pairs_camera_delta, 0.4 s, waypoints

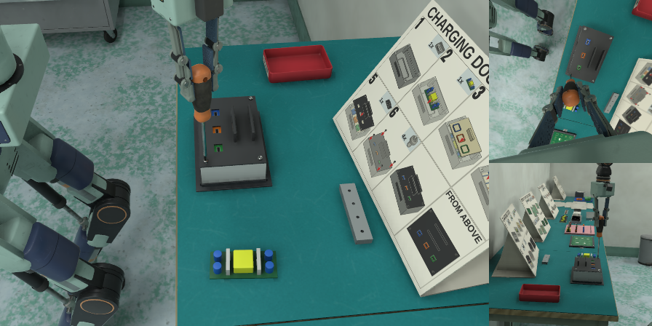R -70 -126 725, -1 69 73, 79 -44 42, 31. Base. Camera 687, 0 -68 -74

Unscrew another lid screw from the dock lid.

position x=+0 y=-5 z=-5 rotation rx=+0.0 ry=+0.3 rz=+0.3 grip=-30 | base forward=+0 left=+0 turn_left=+0.0
